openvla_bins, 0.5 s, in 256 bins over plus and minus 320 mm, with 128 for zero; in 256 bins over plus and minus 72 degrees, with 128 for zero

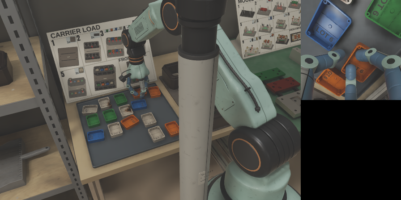R -43 -29 1116, 8 83 55, -36 -49 79, 19, tips 0 -18 147, 15 8 146, -15 9 146. Base. Camera 744, -2 -75 -67

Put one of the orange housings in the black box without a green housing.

128 128 128 128 128 128 0 128 131 128 126 127 128 130 127 128 128 128 128
